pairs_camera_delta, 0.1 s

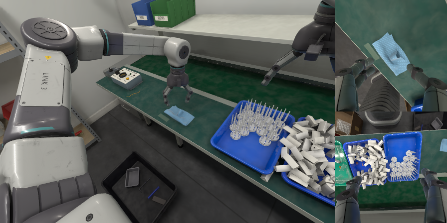R 329 -64 376, 19 70 69, -72 -38 59, 126, tips 0 -75 146, 12 74 147, -12 74 147. L 47 -49 708, 4 76 65, 99 -10 5, 71, tips 0 43 146, 12 -45 147, -12 -44 147. Camera 552, -19 -70 -69

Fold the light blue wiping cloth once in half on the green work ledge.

R: position x=+0 y=+0 z=+0 rotation rx=+0.1 ry=+0.0 rz=+0.0 | L: position x=+3 y=+6 z=+4 rotation rx=+2.3 ry=+8.5 rz=+5.4 grip=-10 thumb thumb_x=+0 thumb_y=-5 thumb_z=+0 index index_x=+0 index_y=+7 index_z=+0 middle middle_x=+0 middle_y=+6 middle_z=+0
